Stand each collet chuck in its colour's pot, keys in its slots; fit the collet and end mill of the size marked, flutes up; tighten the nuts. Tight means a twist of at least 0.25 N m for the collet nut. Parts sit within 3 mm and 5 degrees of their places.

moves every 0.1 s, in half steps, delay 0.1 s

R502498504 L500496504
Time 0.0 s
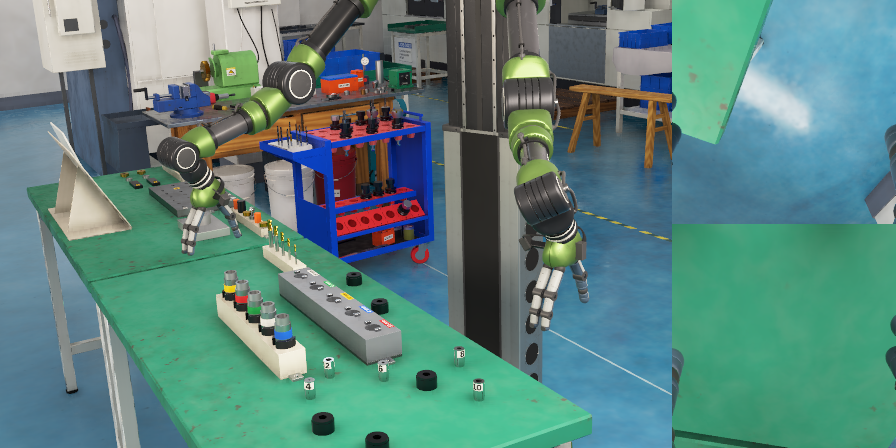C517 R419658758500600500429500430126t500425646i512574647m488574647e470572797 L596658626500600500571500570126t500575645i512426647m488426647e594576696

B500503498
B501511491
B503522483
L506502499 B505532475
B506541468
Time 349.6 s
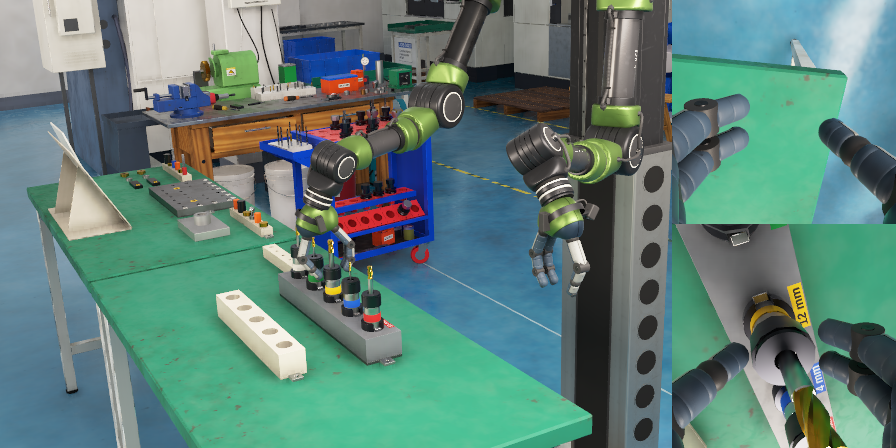C517 R490660703520598508591479536044t500469645i512530646m488530647e556586765 L591641615500600500544500410044t500531645i512470647m488470647e638602696

R501498503
hold
hold
R501500503t500504500i500497500m500496500
Ri500496500m500495500
R501502503t500504500i500496500m500495500
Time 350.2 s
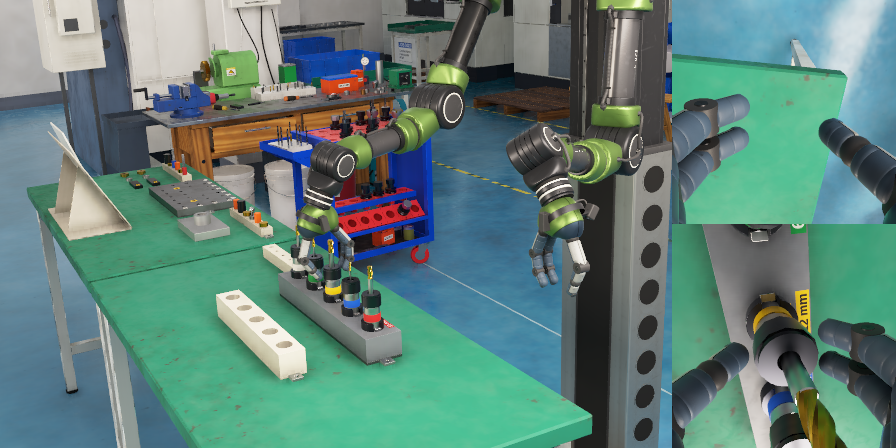C517 R490661703519598509588479542041t500470645i512529646m488528647e556587765 L591641615500600500544500410044t500531645i512470647m488470647e638602696

Rt500504500i500496500m500495500
Rt500504500i500496500m500499500
R502498504500508500500t500499501i500499501
R501498506500548500500t500504499i500497500m500496499
R503500507501594498500t500509497i500494498m500491497
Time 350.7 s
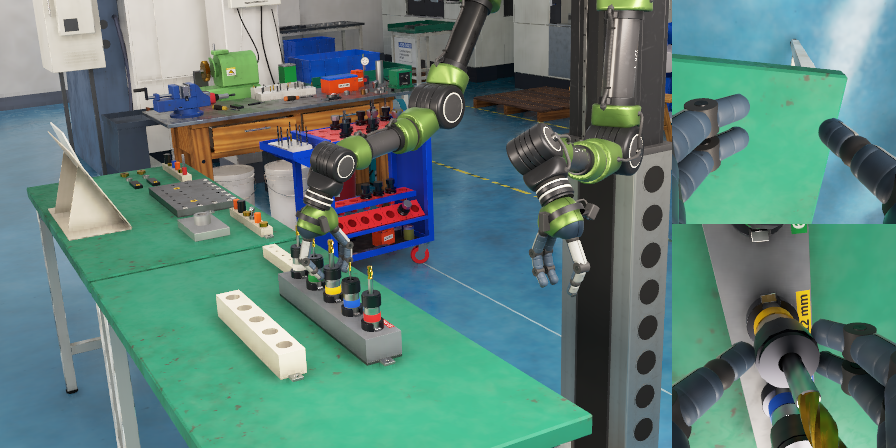C517 R490661703519598508589479540036t500472646i512525647m488526647e556587765 L591641615500600500544500410044t500531645i512470647m488470647e638602696

R502500508500630500500t500514496i500491497m500489497
R502498508500648500500
R502498508502656501500t500513496m500489497
R503498507502658501500
R503498507502658501500
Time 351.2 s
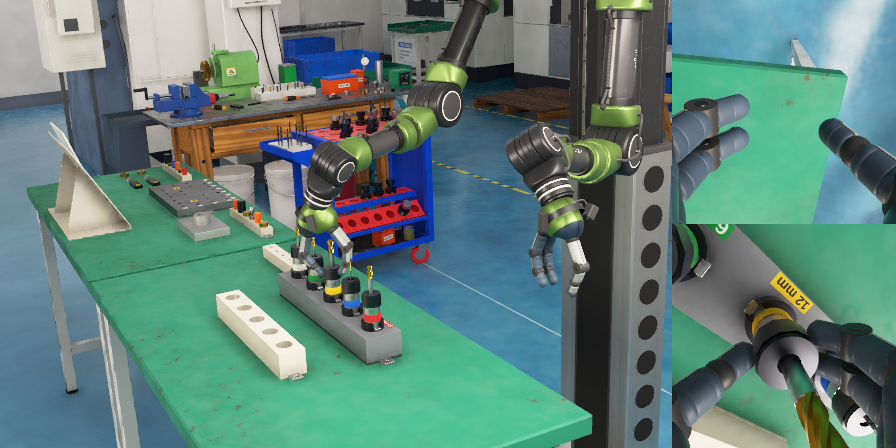C517 R490661704519598489586478455032t500474645i512523646m488524646e554584761 L591641615500600500544500410044t500531645i512470647m488470647e638602696

R505498508502658501500i500493498
R506498506503658499500
R504498505503658499500
R504496505501656498500
R505496503501656498500
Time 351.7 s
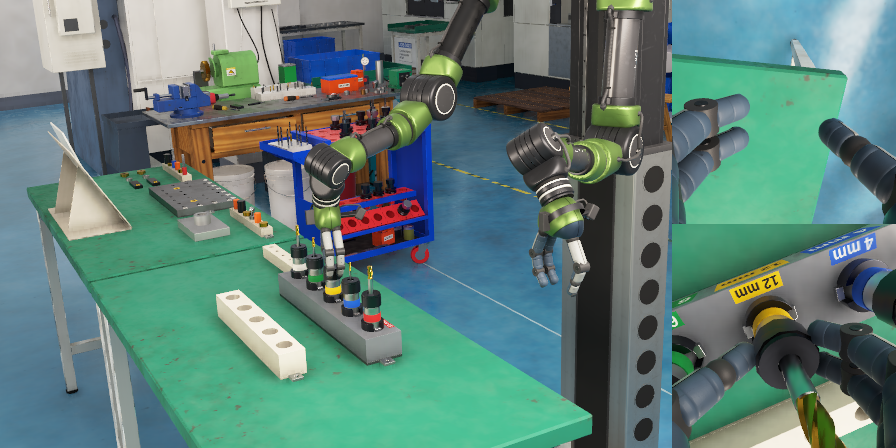C517 R490661704499598478500478402032t500475645i512523646m488525646e549579757 L591641615500600500544500410044t500531645i512470647m488470647e638602696

R505496503501658498500
R505496503501658498500
R504496500499658497500
R504498500498658499500
R503498499498658499500
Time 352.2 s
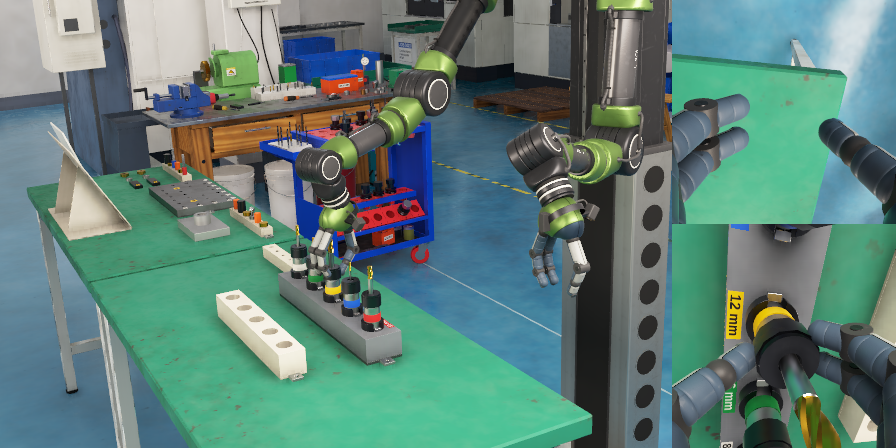C517 R491661703481598491414479454032t500475645i512523646m488525646e547577758 L591641615500600500544500410044t500531645i512470647m488470647e638602696

R503496499498658499500
R501496498497658498500
R498498499496660500500
R498498499496660500500
R498498499497660501500
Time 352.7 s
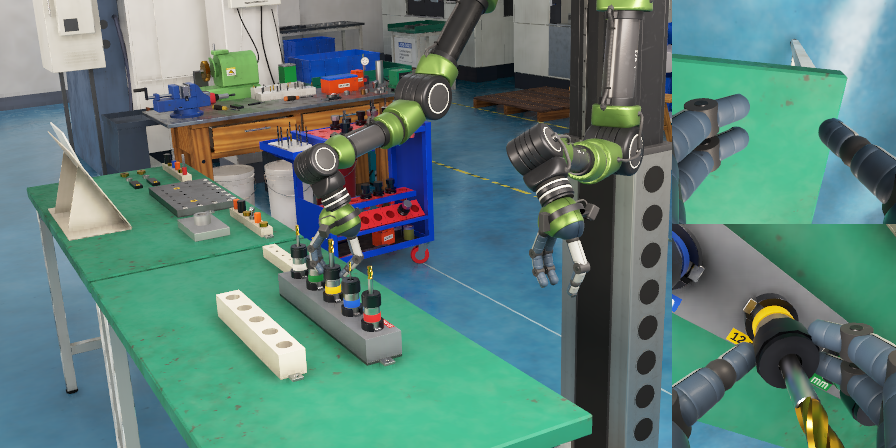C517 R491661703483598513419478555032t500475644i512523646m488525646e549581762 L591641615500600500544500410044t500531645i512470647m488470647e638602696

R497498501497658501500
R497498501496658502500
R496498502498658503500
R496498502498650503500
R496498502498610503500
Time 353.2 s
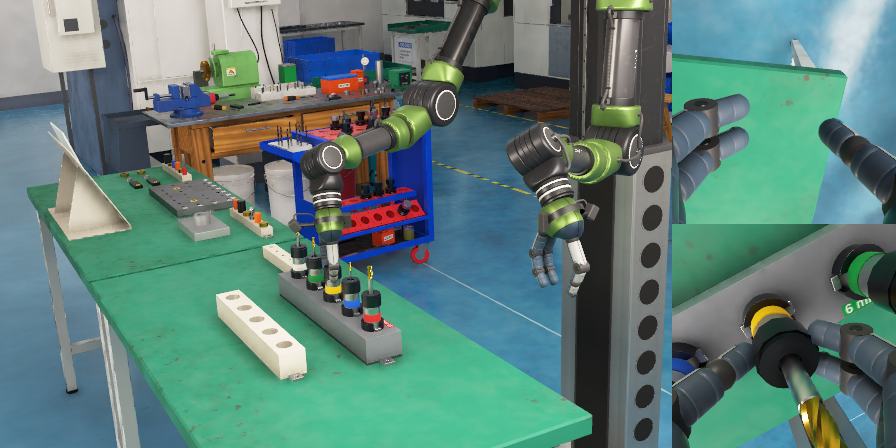C517 R490661703504597522511478597032t500475645i512523646m488524646e554586765 L591641615500600500544500410044t500531645i512470647m488470647e638602696

R497498501498564503500
R499498502498528503500
hold
hold
hold
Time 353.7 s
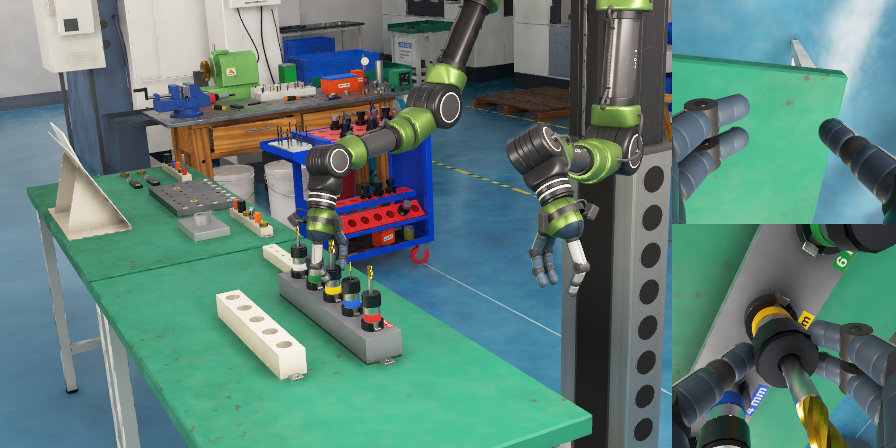C517 R490661703511598518547479586032t500475645i512523646m488524646e555587766 L591641615500600500544500410044t500531645i512470647m488470647e638602696

R501496503t500509498i500495499m500492498
R502494501501490503500t500503499i500498499m500497499
R503494502501450503500t500499500i500501500m500501500
R506496501500404500500t500498500i500502500m500502500
R506496501500368500500t500498500i500504500m500504500
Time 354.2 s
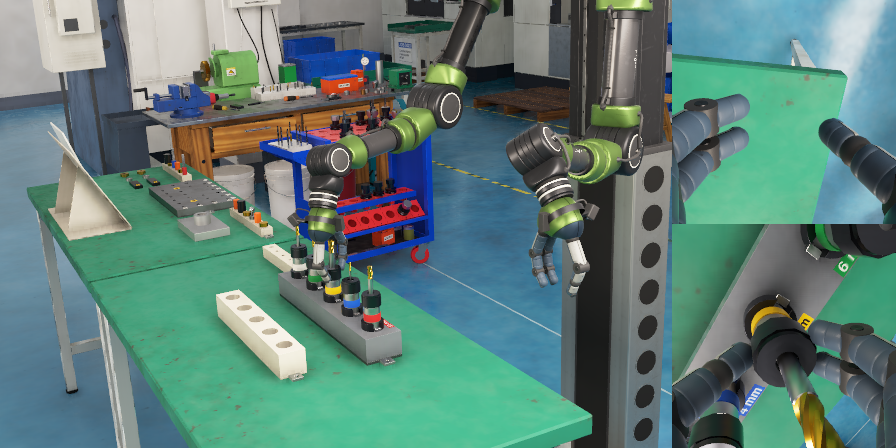C517 R490661703506598521528478594036t500471645i512524646m488525646e555586766 L591641615500600500544500410044t500531645i512470647m488470647e638602696

R506498501498352499500t500499500
R505498503497346501500
R503498502497344498500
R505498503497342498500m500501500
R505498503499342497500
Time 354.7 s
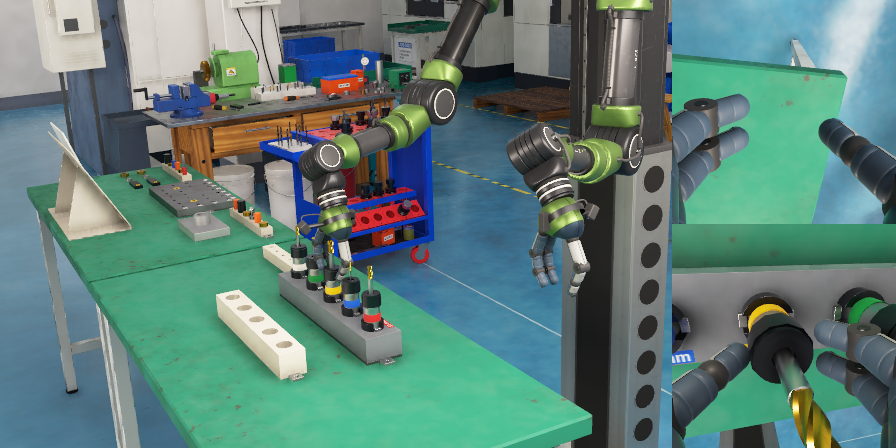C517 R491661703485598516433478571041t500470645i512527646m488528646e550583763 L591641615500600500544500410044t500531645i512470647m488470647e638602696

R504496505499342497500t500501499
R504496505499344497500
R503496507499344497500t500501500i500502500m500501500
R503498507501344498500
R503498507501342498500t500500501
